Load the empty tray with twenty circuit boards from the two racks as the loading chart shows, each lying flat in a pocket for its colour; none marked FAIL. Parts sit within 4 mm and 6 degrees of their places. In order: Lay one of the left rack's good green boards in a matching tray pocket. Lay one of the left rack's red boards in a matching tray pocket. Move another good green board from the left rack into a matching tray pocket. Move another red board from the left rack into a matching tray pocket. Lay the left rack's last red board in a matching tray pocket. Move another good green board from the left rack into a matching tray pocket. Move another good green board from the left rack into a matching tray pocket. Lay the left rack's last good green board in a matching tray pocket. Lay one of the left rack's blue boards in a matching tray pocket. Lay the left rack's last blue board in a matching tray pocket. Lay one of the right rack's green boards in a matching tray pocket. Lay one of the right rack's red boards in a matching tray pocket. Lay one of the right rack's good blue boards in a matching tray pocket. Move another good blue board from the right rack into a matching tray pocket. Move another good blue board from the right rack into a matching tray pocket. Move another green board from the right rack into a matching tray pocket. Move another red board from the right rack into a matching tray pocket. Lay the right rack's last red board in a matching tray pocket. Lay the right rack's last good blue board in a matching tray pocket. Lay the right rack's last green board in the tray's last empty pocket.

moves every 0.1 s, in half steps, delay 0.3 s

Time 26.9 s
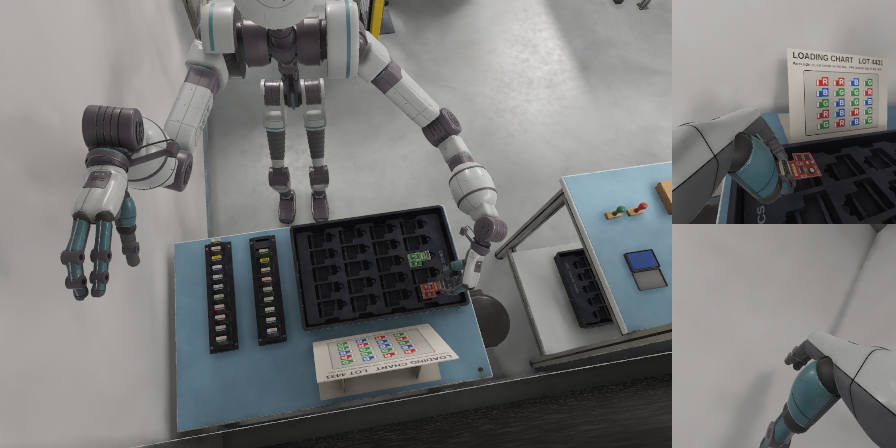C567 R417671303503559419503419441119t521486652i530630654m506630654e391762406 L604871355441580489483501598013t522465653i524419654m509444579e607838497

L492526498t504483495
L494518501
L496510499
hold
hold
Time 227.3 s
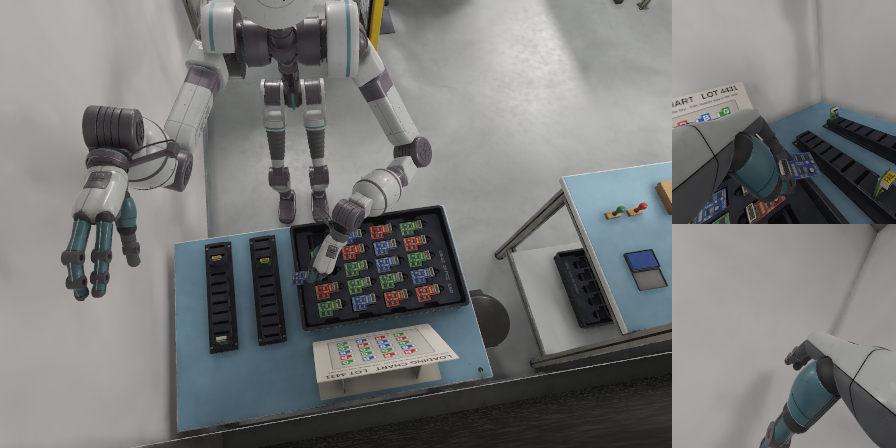C567 R417671303504559419503419441119t521486652i530630654m506630654e391763406 L490858362458590486508518598013t522465653i523419655m509444578e582854480

L557534531513482517500
L550532526508488510500
L533520517
L517510509
L506504503500500500500
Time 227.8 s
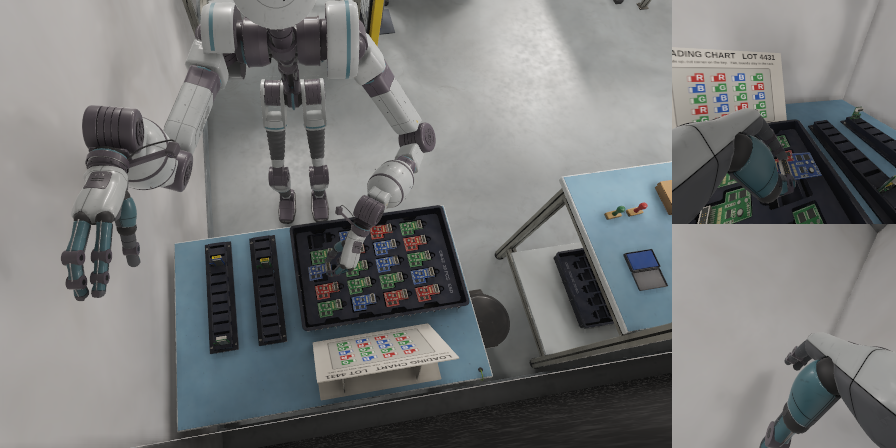C567 R417671303504559419503419441119t521486652i530630654m506630654e391763406 L505867370442581489485503599013t522465653i523419655m509444578e588858499

hold
hold
hold
hold
hold
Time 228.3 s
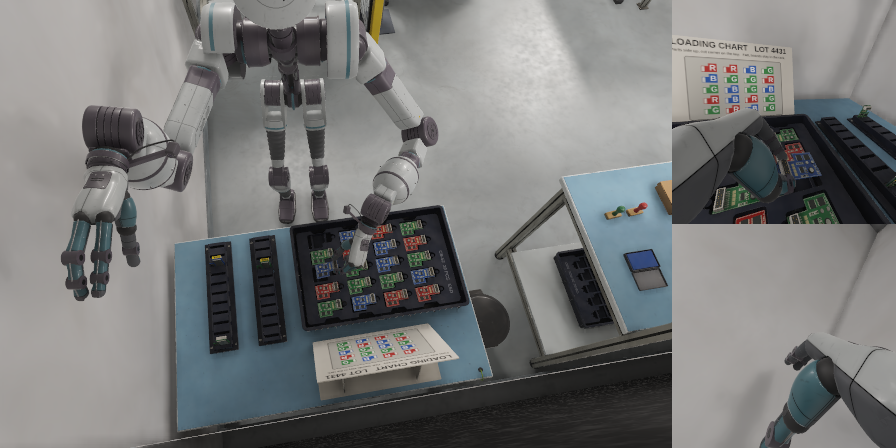C567 R417671303503559419503419441119t521486652i530630654m506630654e391763406 L510870373441580489483501599013t522465653i523419655m509444578e591857504

hold
L498512500502502500500
L496526499504502501500
L492538498506502501500
L488542498504502501500
L491532496
L494518499t503482495
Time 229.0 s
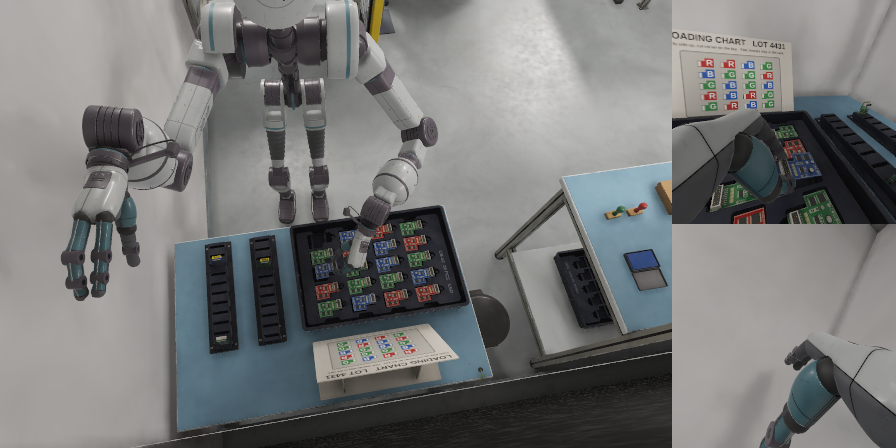C567 R417671303503559419503419441119t521486652i530630654m506630654e391763406 L509874373441580491484499599013t522465653i523419655m509444578e591857503

L498506500
hold
hold
hold
L500502500t501491498i501509498
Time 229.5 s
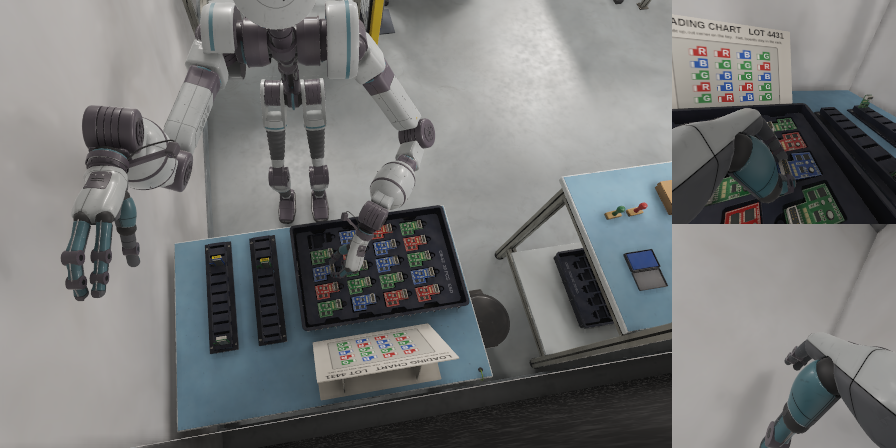C567 R417671303503559419503419441119t521486652i530630654m506630654e391762406 L508879372440580492485498599013t522465653i523419655m509444578e588859504

Lt499500500i500501500
L500502500t500501500i500499500
hold
L500498500t501500500i500499500e509494498
L500492500t501501500e509492496
L500482500t500505500i499496500m500500501e505494495
L498470500500502500500t500509499i499492499m500501506
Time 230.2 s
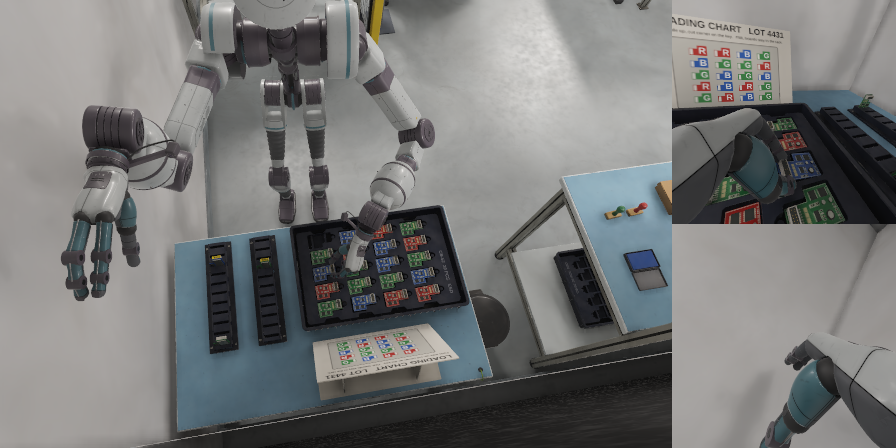C567 R417671303503559419503419441119t521486652i530630654m506630654e391763406 L508880372440580492485498599016t522467653i523417655m509444578e588859504

L489450494497506495500t499506500i499494500m500501507
L478434486494510491500m500500507
L460442476489516484500m499500507
L443460469486520479500m499500506
L433476465482524476500m500500503
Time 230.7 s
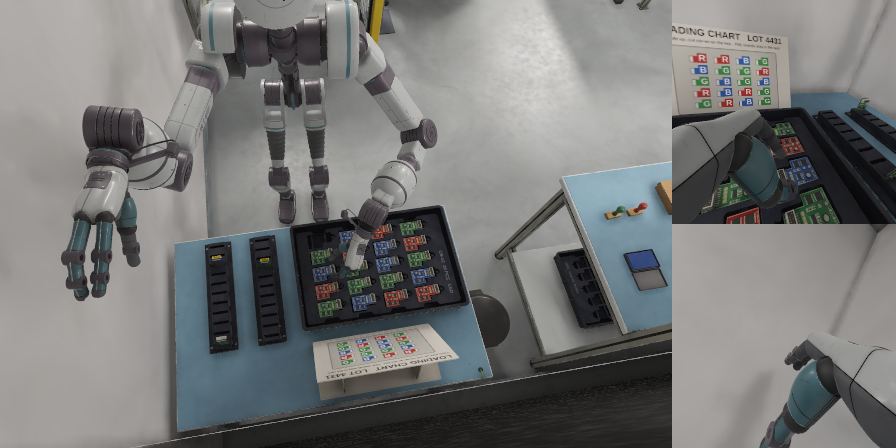C567 R417671303503559419503419441119t521486652i530630654m506630654e391763406 L507873372441580493486499599026t522474653i522410655m509445583e590857501

L436484463482524476500m500500502
L436490463482524476500m500500502
L435492465482524478500
L435494465480524478500m500501502
L435494465482524476500
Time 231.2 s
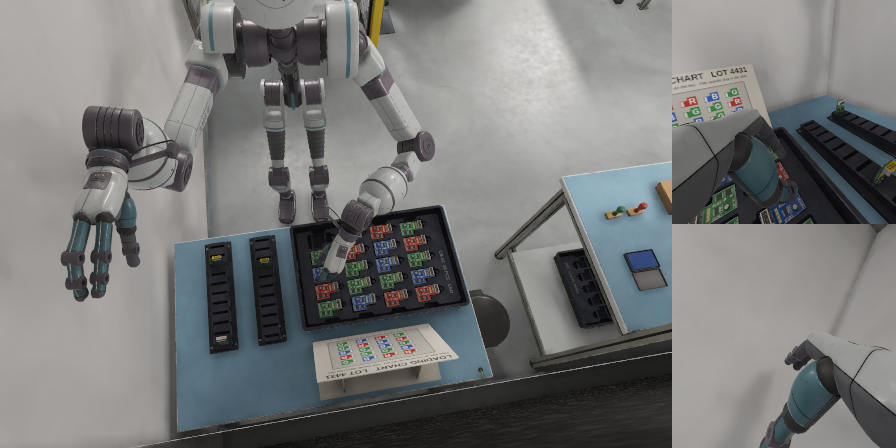C567 R417671303503559419503419441119t521486652i530630654m506630654e391763406 L493864364456589491506513599027t521474653i522409655m509445591e584854484

L433494465482524476500
L433494465482524476500
L435498467480524476500
L435494467480524478500
L437496466482524478500
